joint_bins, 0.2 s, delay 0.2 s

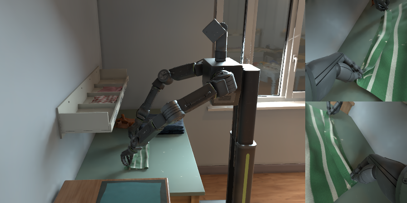R joints 79 24 -146 61 70 6 42, 585 -194 32, 0 1 -100, 82 57 1, 0, tips 11 35 105, 18 37 104, 3 44 106, -11 38 102, -23 40 92. L joints 70 23 -124 59 74 -9 25, 593 128 32, -1 0 -100, -82 57 0, 0, tips 13 -35 105, 21 -40 105, 3 -40 106, -10 -38 102, -23 -40 92. Torso joints 828. Base. Camera 425 1528 867, 1 -95 -31, -100 -1 -2

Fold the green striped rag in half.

128 128 129 128 126 128 129 0 128 128 128 128 128 128 128 128 128 128 128 128 128 128 128 128 128 128 129 125 128 131 0 128 128 128 128 128 128 128 128 128 128 128 128 128 128 128 128 128 128 128
